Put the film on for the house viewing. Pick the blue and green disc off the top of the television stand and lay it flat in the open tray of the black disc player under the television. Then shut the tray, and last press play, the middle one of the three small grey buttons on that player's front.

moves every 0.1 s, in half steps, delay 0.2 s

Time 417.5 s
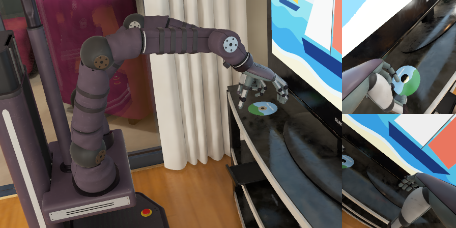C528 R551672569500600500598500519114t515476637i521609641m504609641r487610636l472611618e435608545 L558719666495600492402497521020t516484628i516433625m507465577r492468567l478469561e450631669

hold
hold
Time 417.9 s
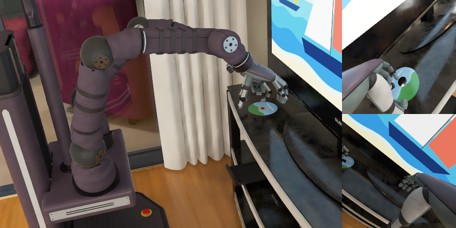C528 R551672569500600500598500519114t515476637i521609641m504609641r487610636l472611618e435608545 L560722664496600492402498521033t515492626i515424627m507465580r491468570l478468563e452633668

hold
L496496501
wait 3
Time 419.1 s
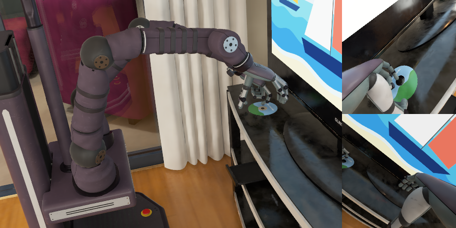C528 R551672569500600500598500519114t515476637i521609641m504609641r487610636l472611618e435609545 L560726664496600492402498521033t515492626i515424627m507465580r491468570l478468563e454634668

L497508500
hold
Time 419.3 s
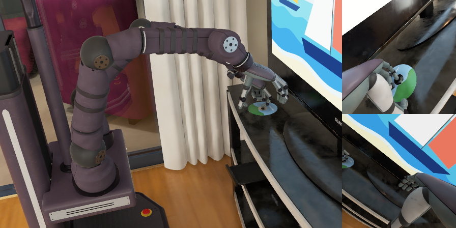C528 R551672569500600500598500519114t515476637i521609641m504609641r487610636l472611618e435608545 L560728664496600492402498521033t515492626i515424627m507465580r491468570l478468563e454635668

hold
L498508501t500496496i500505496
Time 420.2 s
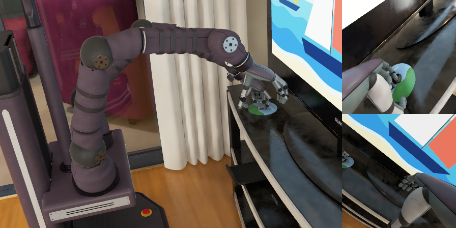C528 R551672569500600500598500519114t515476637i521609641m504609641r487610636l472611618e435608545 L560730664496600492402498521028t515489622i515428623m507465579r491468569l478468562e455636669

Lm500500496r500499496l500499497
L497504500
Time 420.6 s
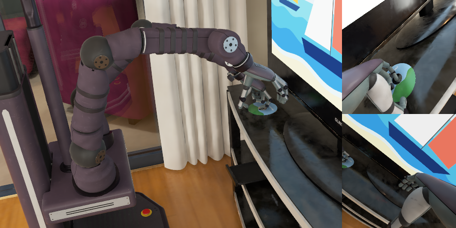C528 R551672569500600500598500519114t515476637i521609641m504609641r487610636l472611618e435609545 L560730664496600492402498521028t515489623i515428623m507465574r491467565l478468559e455636668

L497482500
L497472500
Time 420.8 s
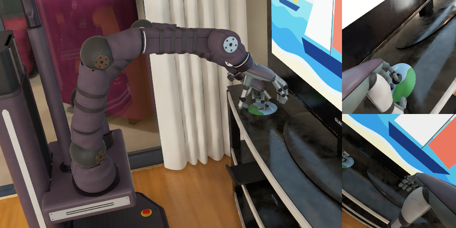C528 R551672569500600500598500519114t515476637i521609641m504609641r487610636l472611618e435609545 L560730664496600492402497521028t515489623i515428623m507465572r491466563l478467557e455636668

L498460501
L500456500
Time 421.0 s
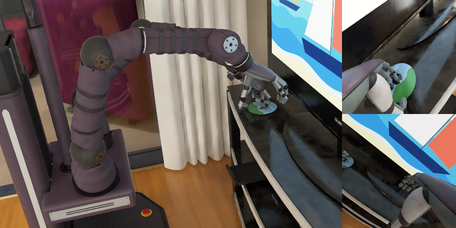C528 R551672569500600500598500519114t515476637i521609641m504609641r487610636l472611618e435609545 L560729664496600492402498521029t515490624i515429623m507464571r491466563l477467556e455635668

L500466500
hold
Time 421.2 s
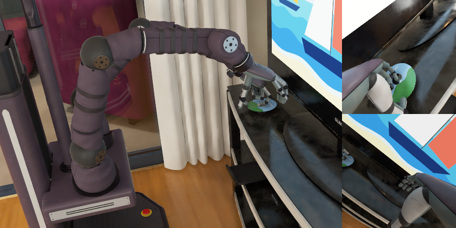C528 R551672569500600500598500519114t515476637i521609641m504609641r487610636l472611618e435609545 L560725664496600492402498521029t515490624i515429623m507464571r491466563l477467556e454634668

hold
hold
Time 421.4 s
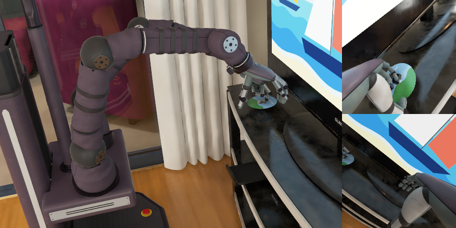C528 R551672569500600500598500519114t515476637i521609641m504609641r487610636l472611618e435608545 L560722664496600492402498521029t515490624i515429623m507464571r491466563l477467556e453633668

L470496492499498498500
L440496484500496497500
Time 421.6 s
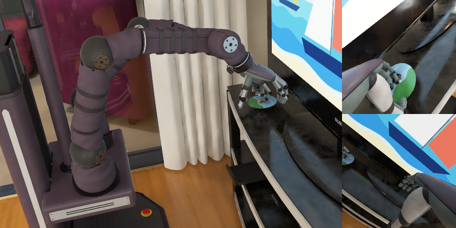C528 R551672569500600500598500519114t515476637i521609641m504609641r487610636l472611618e435608545 L560722664496600492402498521029t515490624i515429623m507464571r491466563l477467556e453633668

L404494475502494499500
L384496468502494499500
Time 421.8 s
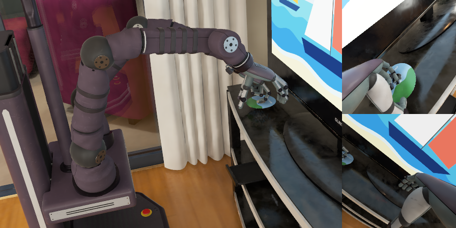C528 R551672569500600500598500519114t515476637i521609641m504609641r487610636l472611618e435608545 L558722663496600492402498521029t515490624i515429623m507464571r491466563l477467556e452632668

L370496465502494499500
L367496465503494498500
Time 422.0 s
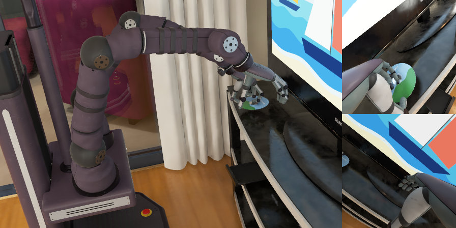C528 R551672569500600500598500519114t515476637i521609641m504609641r487610636l472611618e435608545 L552722661497600492402499519029t515490624i515429623m507464571r491466563l477467556e446626667

L367500465504492499500
L371510464503492500500
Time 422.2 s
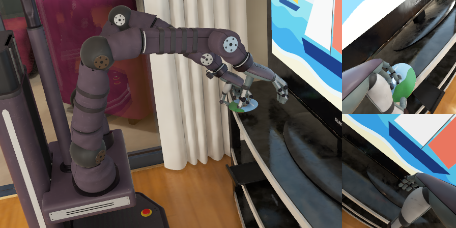C528 R551672569500600500598500519114t515476637i521609641m504609641r487610636l472611618e435608545 L537722657499600493401500517029t515490624i515429623m507464571r491466563l477467556e437619665

L387540465503494500500
L409572469503496500500
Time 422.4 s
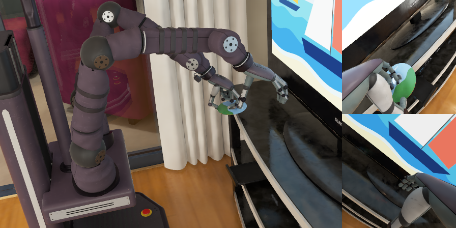C528 R551672569500600500598500519114t515476637i521609641m504609641r487610636l472611618e435609545 L525722654499600494401500514029t515490624i515429623m507464571r491466563l477467556e428614662

L443604475
L472620481501498502500
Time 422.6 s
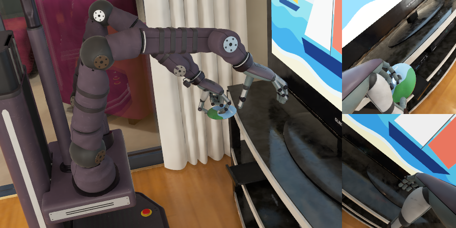C528 R551671569500600500598500519114t515476637i521609641m504609641r487610636l472611618e435609545 L515726651500600494401501512029t515490624i515429623m507464571r491466563l477467556e422610657

L491630487
L499630488500502500500
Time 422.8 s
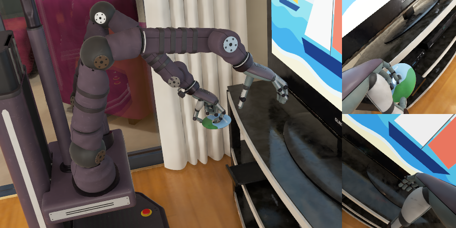C528 R551672569500600500598500519114t515476637i521609641m504609641r487610636l472611618e435609545 L511735649500600495401500512029t515490624i515429623m507464571r491466563l477467556e424611653

L501620492500510500500
L504604495500522500500
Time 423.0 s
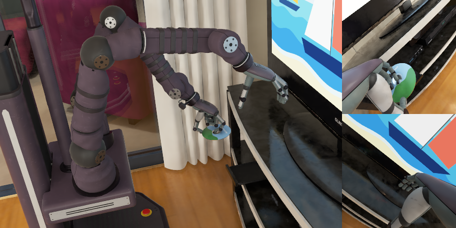C528 R551672569500600500598500519114t515476637i521609641m504609641r487610636l472611618e435609545 L510747648499600495401499511029t515490624i515429623m507464571r491466563l477467556e432615650

L503588500500534497500
R498498501 L503578505502542496500
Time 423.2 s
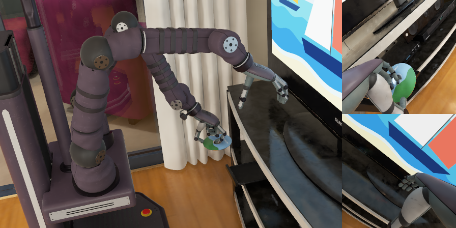C528 R551672569500600500598500519114t515476637i521609641m504609641r487610636l472611618e435609545 L510758647498600496401499515029t515490624i515429623m507464571r491466563l477467556e442621649

L506572505502544496500
L509568506502546499500
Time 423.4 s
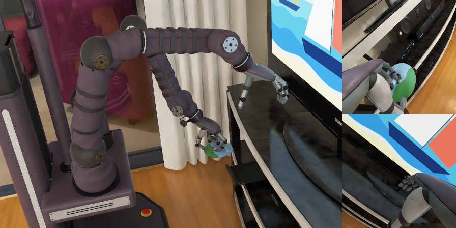C528 R551672569500600500598500519114t515476637i521609641m504609641r487610636l472611618e435608545 L511767647498600496403499526029t515490624i515429623m507464571r491466563l477467556e449626653

L515562507502546499500
L523556508502544496500
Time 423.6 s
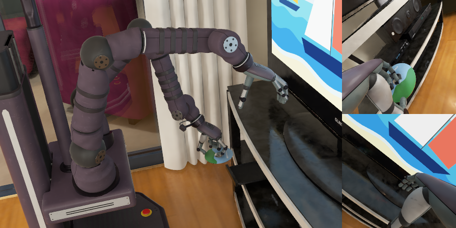C528 R551672569500600500598500519114t515476637i521609641m504609641r487610636l472611618e435609545 L511773648498600498408499539029t515490624i515429623m507464571r491466563l477467556e454632659

L550552508500534497500
L577548509500522497500
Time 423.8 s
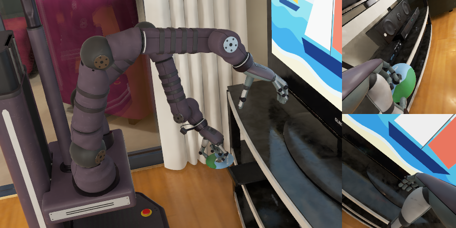C528 R551672569500600500598500519114t515476637i521609641m504609641r487610636l472611618e435609545 L512778648498600498413499549029t515490624i515429623m507464571r491466563l477467556e457637665

L602540508
L611528507
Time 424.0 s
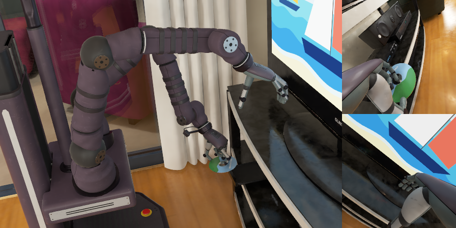C528 R551672569500600500598500519114t515476637i521609641m504609641r487610636l472611618e435609545 L517784649499600499420499560029t515490624i515429623m507464571r491466563l477467556e460643671

L605518506
R497498500 L586512507
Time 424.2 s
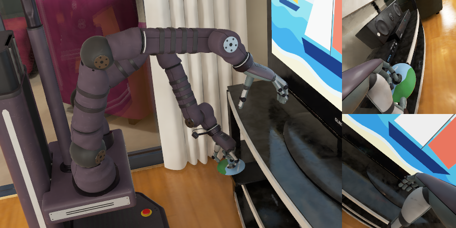C528 R551672569500600500598500519114t515476637i521609641m504609641r487610636l472611618e435609545 L527788649499600500422499563029t515490624i515429623m507464571r491466563l477467556e463650676

L556506506
L528502505
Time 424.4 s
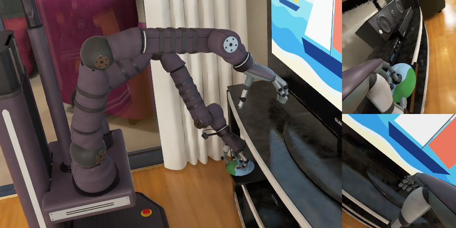C528 R551672569500600500598500519114t515476637i521609641m504609641r487610636l472611618e435609545 L536790650499600500422499563029t515490624i515429623m507464571r491466563l477467556e465658681

hold
hold
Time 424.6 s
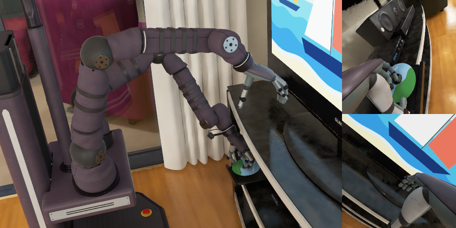C528 R551672569500600500598500519114t515476637i521609641m504609641r487610636l472611618e435608545 L540791650499600499422499562029t515490624i515429623m507464571r491466563l477467556e466663685

hold
hold
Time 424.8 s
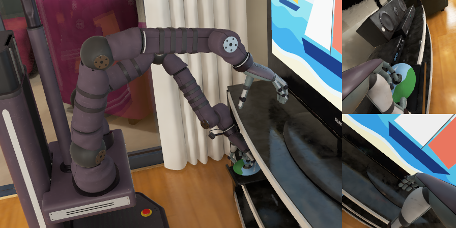C528 R551672569500600500598500519114t515476637i521609641m504609641r487610636l472611618e435608545 L542791651499600499422500562029t515490624i515429623m507464571r491466563l477467556e466664686

L502512499
L504524499
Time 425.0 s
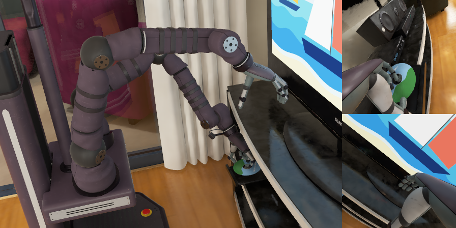C528 R551672569500600500598500519114t515476637i521609641m504609641r487610636l472611618e435608545 L542791650499600499422500562029t515490624i515429623m507464571r491466563l477467556e466664686

L504532499
L501528502
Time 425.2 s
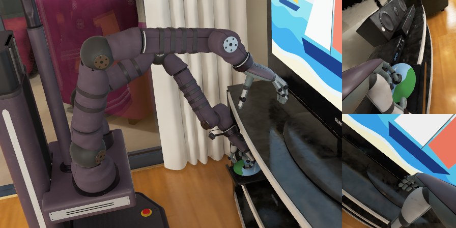C528 R551672569500600500598500519114t515476637i521609641m504609641r487610636l472611618e435608545 L542792650499600499422500562029t515490624i515429623m507464571r491466563l477467556e466665685

L500520500
L499514498
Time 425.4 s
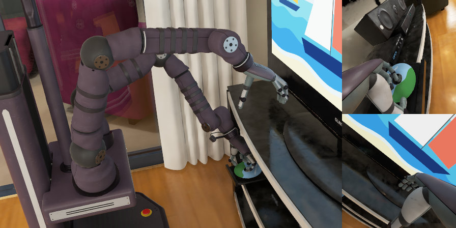C528 R551672569500600500598500519114t515476637i521609641m504609641r487610636l472611618e435609545 L543795650499600499422500562029t515490624i515429623m507464571r491466563l477467556e467667685

L500508500
L500506500
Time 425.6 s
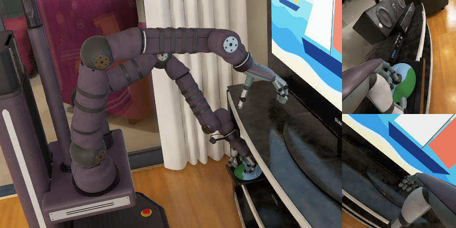C528 R551672569500600500598500519114t515476637i521609641m504609641r487610636l472611618e435609545 L542797650499600499422500562029t515490624i515429623m507464571r491466563l477467556e468669685

hold
L497502500
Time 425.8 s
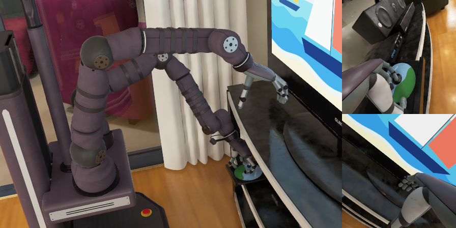C528 R551672569500600500598500519114t515476637i521609641m504609641r487610636l472611618e435608545 L542798650499600499422500562029t515490623i515429623m507464571r491466563l477467556e468670684

L497502500
hold
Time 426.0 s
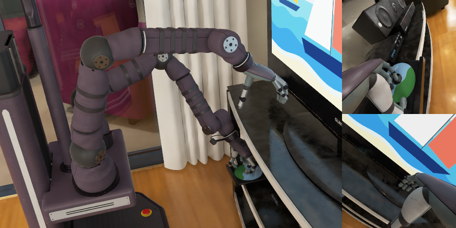C528 R551672569500600500598500519114t515476637i521609641m504609641r487610636l472611618e435608545 L543798650499600499422500562029t515490623i515429623m507464571r491466563l477467556e469670684

hold
Lt501499500i500501500
Lt499500500i500501500
L497500500t501502503i500498500
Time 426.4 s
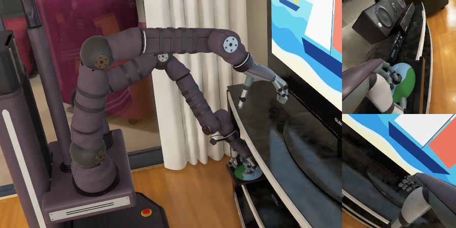C528 R551672569500600500598500519114t515476637i521609641m504609641r487610636l472611618e435608545 L543798650499600499422500562029t515490623i515429623m507464571r491466563l477467556e469670684

Lt500502503i500498501
hold
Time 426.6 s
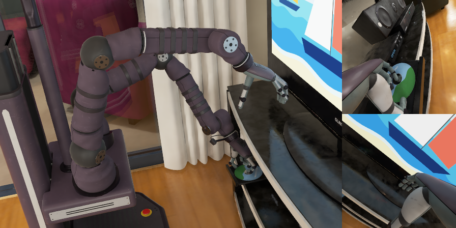C528 R551672569500600500598500519114t515476637i521609641m504609641r487610636l472611618e435609545 L543798650499600499422500562029t515490623i515428623m507464571r491466563l477467556e469670684

Lt500502503
L498500501t500503503
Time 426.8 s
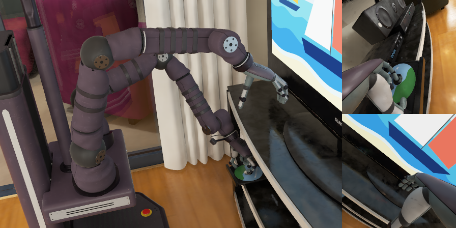C528 R551672569500600500598500519114t515476637i521609641m504609641r487610636l472611618e435608545 L543797650499600499422500562030t515490625i515427623m507464571r491466563l477467556e469669684

L497496502
L497488502t500504502
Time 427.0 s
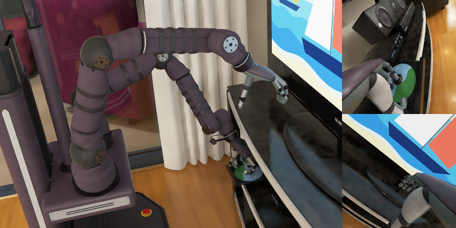C528 R551672569500600500598500519114t515476637i521609641m504609641r487610636l472611618e435608545 L543797650499600500422500562030t515490625i515426624m507464571r491466563l477467556e469669684

L496478501
L492466499t500502500i500498502
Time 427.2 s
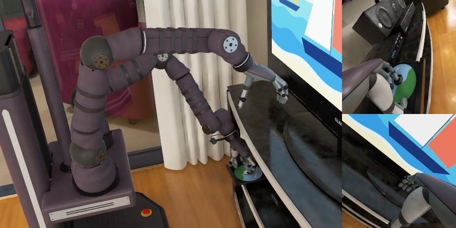C528 R551672569500600500598500519114t515476637i521609641m504609641r487610636l472611618e435609545 L543797650499600500422500562031t515491627i515426624m507464571r491466563l477467556e468669684

L482456496t500498497m500501504r500501504l500501503
L471456494m500501506r500502505l501501505
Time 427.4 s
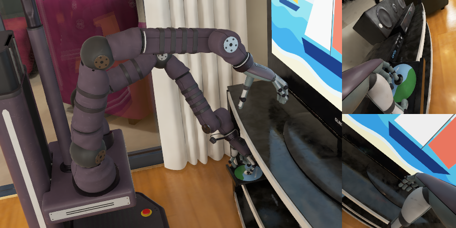C528 R551672569500600500598500519114t515476637i521609641m504609641r487610636l472611618e435609545 L542796650499600500422500562033t515493628i515426624m507464571r491466563l477467556e468668684

L463458492m500501507r500502506l501501505
L464470494l500501503
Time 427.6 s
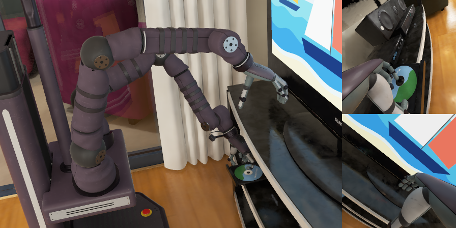C528 R551672569500600500598500519114t515476637i521609641m504609641r487610636l472611618e435609545 L541792650499600499422500562034t515493627i515425626m507464572r491466563l477467556e467664684

Lm500500503l500501502
Lr500500501
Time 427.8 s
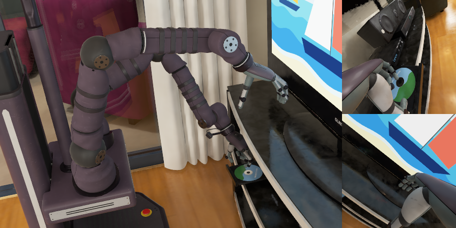C528 R551672569500600500598500519114t515476637i521609641m504609641r487610636l472611618e435609545 L538788650500600499422500562032t515492625i515424626m507465577r491468568l478468560e465659682

Ll500500501
hold
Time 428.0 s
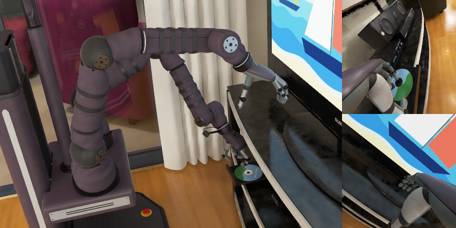C528 R551672569500600500598500519114t515476637i521609641m504609641r487610636l472611618e435609545 L536786649500600499422500562032t515492625i515424626m507465579r491468569l478468561e465656681

hold
Lt505498501i500496502m500500501
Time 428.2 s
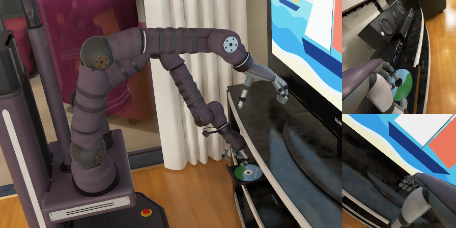C528 R551672569500600500598500519114t515476637i521609641m504609641r487610636l472611618e435609545 L536786649500600499422500562032t515492625i515424626m507465580r491468570l478469562e464656681

Lt530482504i500477507m499502519r500501508l500500501
Lt555456496i503452506m497466558r498491542l499502517
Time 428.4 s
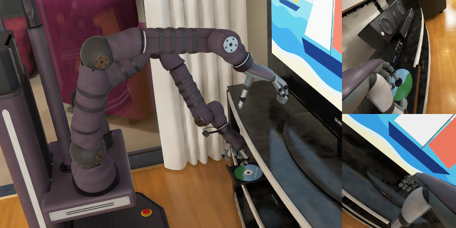C528 R551672569500600500598500519114t515476637i521609641m504609641r487610636l472611618e435609545 L536786649499600499422500562032t515492625i515424626m507465580r491468570l478468563e464656681

Lt557432478i509432488m497400556r494440568l491475550
Lt529420461i510443476m499374518r491385541l480421548
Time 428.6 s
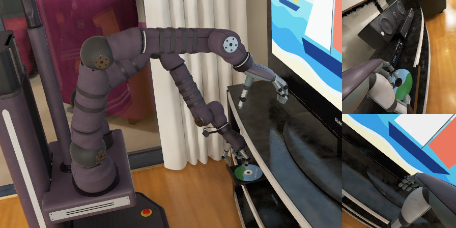C528 R551672569500600500598500519114t515476637i521609641m504609641r487610636l472611618e435609545 L536786649499600499422500562029t534482629i515409632m506467593r492469576l478469564e464656681

Lt493431459i509469480m501407482r493388499l481399514
Li504489490r497436476l489424482
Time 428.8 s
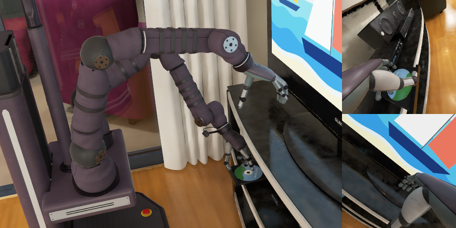C528 R551672569500600500598500519114t515476637i521609641m504609641r487610636l472611618e435609545 L536786649499600499422500562042t579437616i521361626m503399647r487436633l473460602e464656681

Lt490487491i502499499m500493494
Lt494503507i502508509m500525514r501509507l500495495
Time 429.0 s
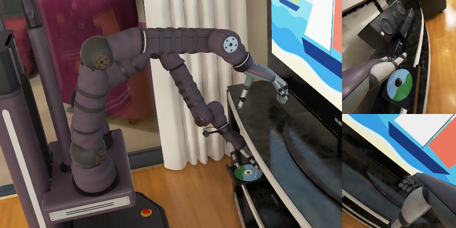C528 R551672569500600500598500519114t515476637i521609641m504609641r487610636l472611618e435609545 L536786649499600499422500562034t574390586i526343612m504339626r482353624l458381611e464656681

Lt491513516i502524521m500595517r504563523l503528518
Lt481519520i502531523m501627469r508616492l513583513
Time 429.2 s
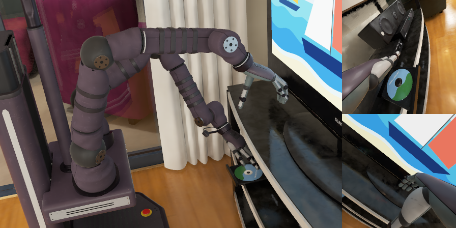C528 R551672569500600500598500519114t515476637i521609641m504609641r487610636l472611618e435609545 L536786649499600499422500562029t566383582i527342611m504336623r482345617l457367599e464656681

Lt472521514i502523515m501595426r507606440l520599470
Lt479514507i501513507r509557427l517568442
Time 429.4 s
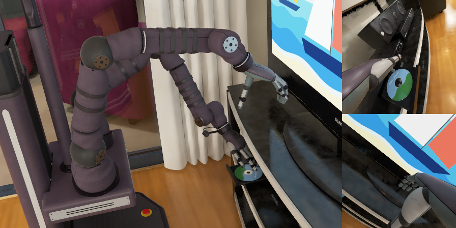C528 R551672569500600500598500519114t515476637i521609641m504609641r487610636l472611618e435609545 L536786649499600499422500562000t560392595i529358627m504404645r484388639l459384612e464656681

Lt488508502i500510505r502508455
Lt498503502m500499493r499499485l502500482
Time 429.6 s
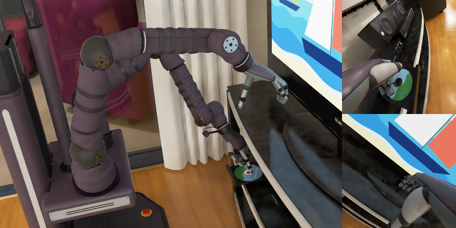C528 R551672569500600500598500519114t515476637i521609641m504609641r487610636l472611618e435609545 L536786649499600499422500562000t541405605i530374636m505470583r493470590l475465593e464656681

Lt500502501r500499494l501499493
L489498498498496497500t500502500r500500496l500498495
